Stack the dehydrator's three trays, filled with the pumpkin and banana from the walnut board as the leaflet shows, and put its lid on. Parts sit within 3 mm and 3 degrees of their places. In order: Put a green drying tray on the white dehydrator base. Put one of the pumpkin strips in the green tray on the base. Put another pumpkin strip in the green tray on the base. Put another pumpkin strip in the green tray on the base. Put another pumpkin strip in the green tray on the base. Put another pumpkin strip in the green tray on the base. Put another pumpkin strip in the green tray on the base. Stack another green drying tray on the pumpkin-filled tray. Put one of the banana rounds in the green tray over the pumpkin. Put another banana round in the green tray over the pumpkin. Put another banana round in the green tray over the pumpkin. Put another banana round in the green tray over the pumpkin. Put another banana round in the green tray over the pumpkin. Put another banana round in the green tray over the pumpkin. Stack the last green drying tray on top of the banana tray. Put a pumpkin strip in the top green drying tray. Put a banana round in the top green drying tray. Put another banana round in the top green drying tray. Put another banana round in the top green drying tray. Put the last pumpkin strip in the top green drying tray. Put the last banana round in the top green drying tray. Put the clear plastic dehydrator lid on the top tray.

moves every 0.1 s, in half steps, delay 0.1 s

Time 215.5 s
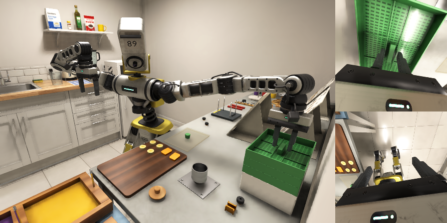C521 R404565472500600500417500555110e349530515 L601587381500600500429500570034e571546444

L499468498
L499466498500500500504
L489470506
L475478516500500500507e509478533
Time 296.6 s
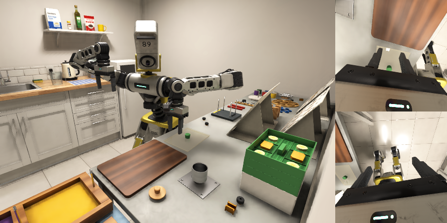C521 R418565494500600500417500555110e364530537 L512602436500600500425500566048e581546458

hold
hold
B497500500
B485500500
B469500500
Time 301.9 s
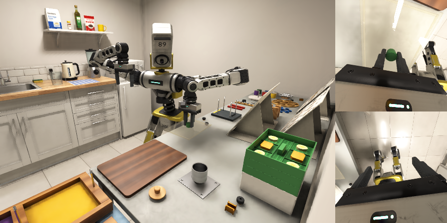C521 R437565523500600500417500555110e383530566 L532605465500600500425500566029e600544489

L504476495
L503482498
L502488499
hold
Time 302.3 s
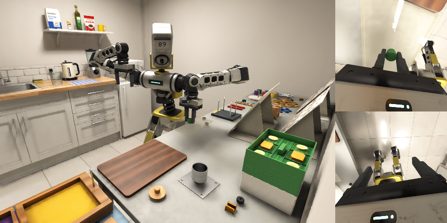C521 R437565523500600500417500555110e383530566 L533600464500600500425500566029e600543489

hold
hold
B501500500
B508500500
B520500500
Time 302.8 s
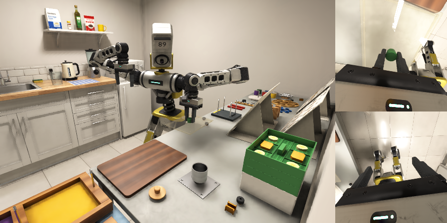C521 R437565523500600500417500555110e382530565 L533600463500600500425500566029e600543488

B533500500
B545500500
B554500500
B559500500
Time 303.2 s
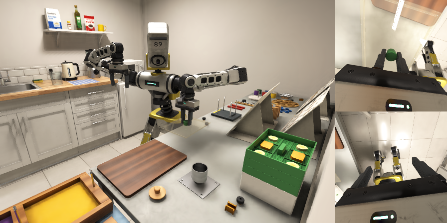C521 R429565510500600500417500555110e372530550 L524600450500600500425500566029e590543473

B561500501
B560500501
B555500500
B547500500
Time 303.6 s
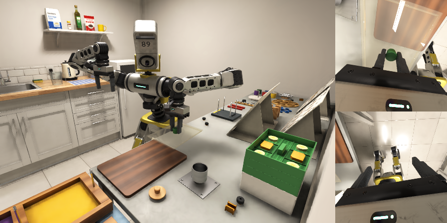C521 R414565488500600500416500555110e358530528 L510600428500600500425500566029e575543452

B536500500
B523500500
B510500500
hold
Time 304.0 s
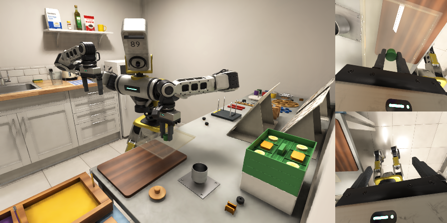C521 R406566476500600500417500555110e351530519 L502600416500600501425500566029e569543442

hold
hold
hold
hold
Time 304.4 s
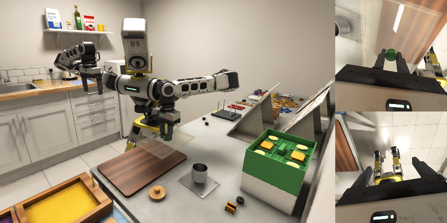C521 R406565476500600500416500555110e352530519 L502600417500600500425500566029e569543442

hold
L502496499
L506494498
L509490496
L512486496
L520480493
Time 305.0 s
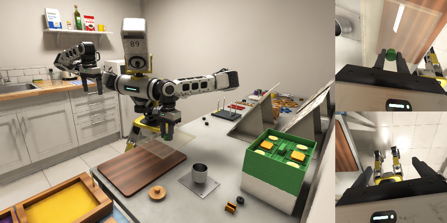C521 R406565476500600500416500555110e352530519 L503599416500600500425500566029e570542444

L526474488500502500500
L534468485
L543464484
L551462482
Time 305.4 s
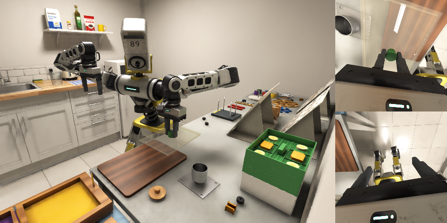C521 R406565476500600500416500555110e352530519 L510593413500600501425499566029e572538452

L560462481500502500500
L566464479
L567468480499502498500
L569472482499502498500
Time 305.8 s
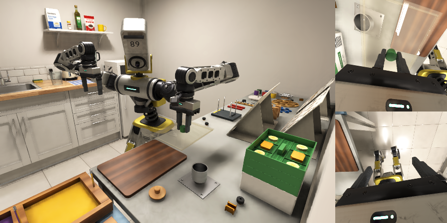C521 R406565476500600500416500555110e352530519 L523585409499600501426499567029e574535461

L570474483
L571476485
L571476485
L573480484499502498500
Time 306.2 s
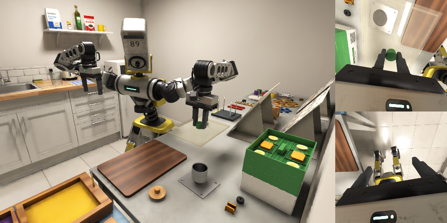C521 R406565476500600500416500555110e352530519 L540579405499600500427499568029e575535467

L574484483
L575488480
L575494477500500500500
L572498477500502500500
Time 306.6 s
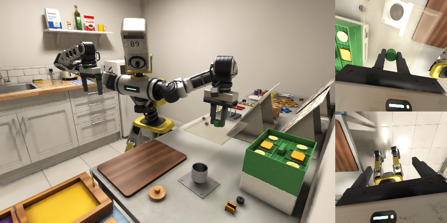C521 R406565476500600500416500555110e352530519 L555577401500600500427500569029e576536469

L572500477
L574500475
L573498474
L571500472
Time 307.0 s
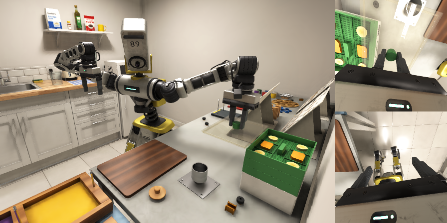C521 R406565476500600500416500555110e352530519 L573577395499600500428499569029e576537466

L570500471500502497500
L569500469e489498461
L567498466
L561498465
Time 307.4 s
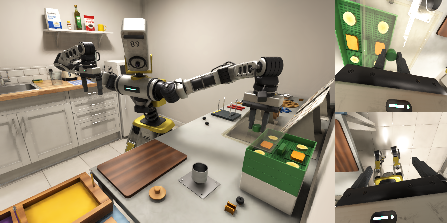C521 R406565476500600500417500555110e352531519 L587577390500600501428500570029e574538457

L552500466
L543506471
L533512473
L523512478
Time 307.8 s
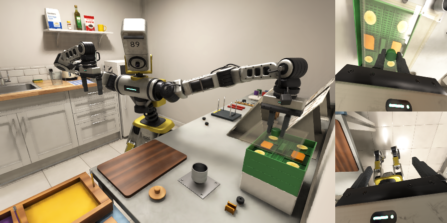C521 R406565476500600500416500555110e352530519 L598578382500600500428500570029e570540447

L517510485
L513506491
L508504494
hold
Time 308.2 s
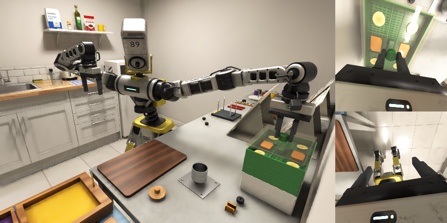C521 R406565476500600500416500555110e352530519 L601580380500600500428500570029e569542442

hold
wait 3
L501496502
hold
hold
